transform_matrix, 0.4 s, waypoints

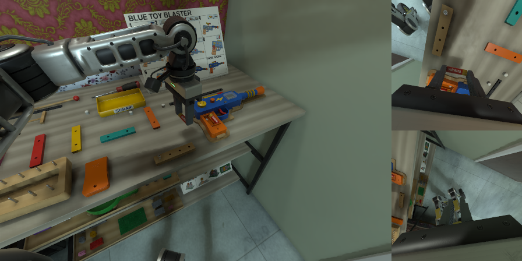R 322 -269 287, 0 0 -100, -26 -97 0, 15. L 469 128 78, 0 0 -100, 69 72 0, 48. Base. Head 12 45. Camera 120 17 380, 69 15 -71, 21 -98 0
right matrix: 0.965 -0.261 0.000 0.322 -0.261 -0.965 -0.002 -0.269 0.000 0.002 -1.000 0.287; gripper: 0.015
left matrix: -0.724 0.690 -0.004 0.469 0.690 0.724 0.004 0.128 0.006 0.000 -1.000 0.078; gripper: 0.048
base: 0.000 0.000 0.000
head: 0.211 0.785

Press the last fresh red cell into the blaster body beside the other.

right matrix: 0.965 -0.261 -0.001 0.322 -0.261 -0.965 -0.001 -0.269 0.000 0.001 -1.000 0.287
left matrix: -0.635 0.772 0.003 0.507 0.772 0.635 0.000 0.066 -0.002 0.002 -1.000 0.068; gripper: 0.044
